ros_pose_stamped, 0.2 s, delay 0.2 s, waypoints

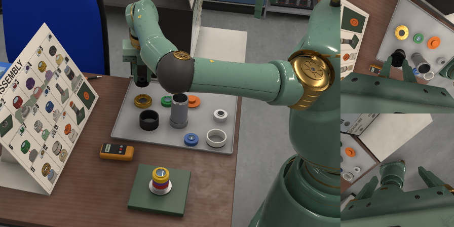R 380 -158 263, 0 0 -100, 0 -100 0, 110. L 565 271 163, 1 0 -100, -79 -61 -1, 29. Base. Camera -87 1172 1032, 39 -63 -67, -84 -54 3
right_pose: {position: {x: 0.3804, y: -0.1579, z: 0.2628}, orientation: {x: -1.000, y: 0.000, z: 0.002, w: 0.000}}
right_gripper: {position: 0.1100}
left_pose: {position: {x: 0.5655, y: 0.2713, z: 0.1634}, orientation: {x: -0.897, y: 0.442, z: -0.004, w: 0.002}}
left_gripper: {position: 0.0286}
base: {forward: 0.0000, left: 0.0000, turn_left: 0.000}

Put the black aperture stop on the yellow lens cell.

right_pose: {position: {x: 0.3804, y: -0.1577, z: 0.2626}, orientation: {x: -1.000, y: 0.000, z: 0.001, w: 0.000}}
left_pose: {position: {x: 0.5105, y: 0.3191, z: 0.1634}, orientation: {x: -0.932, y: 0.362, z: -0.002, w: 0.001}}
left_gripper: {position: 0.0229}
base: {forward: -0.0002, left: 0.0000, turn_left: 0.001}
